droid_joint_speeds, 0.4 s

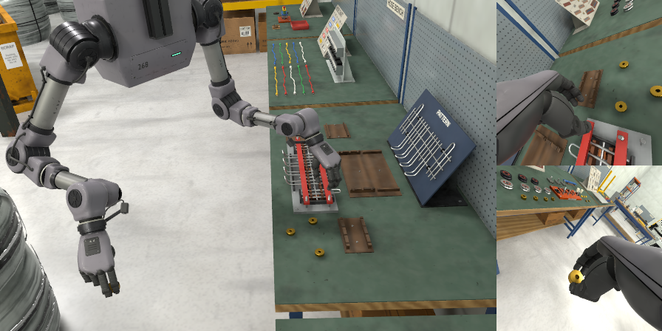R joints -25 32 117 0 -63 51, 360 -439 194, 0 -1 -100, 87 -50 1, 23, tips 15 27 124, 22 65 125, 5 64 125, -12 43 56, -28 40 51. L joints -3 8 99 12 -59 -6, 463 305 130, 0 0 -100, -99 12 0, 40, tips 15 -19 125, 23 -74 126, 5 -74 126, -11 -40 66, -27 -37 59. Torso joints 709. Base. Camera 1136 -706 955, -61 60 -52, 73 68 -7

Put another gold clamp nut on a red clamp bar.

[0.00, -0.01, 0.00, 0.00, 0.00, 0.00, 0.92, 0.000, 0.000, 0.000, 0.000, 0.000, 0.000, 0.000, 0.000, 0.000, 0.000, 0.000, 0.000, 0.000, 0.000, 0.000, 0.18, -0.17, -0.52, 0.20, 0.24, -0.66, 0.58, 0.000, 0.000, 0.000, 0.000, 0.000, 0.000, 0.000, 0.000, 0.000, 0.000, 0.000, 0.000, 0.000, 0.000, 0.000, 0.000, 0.000, 0.000, 0.000]
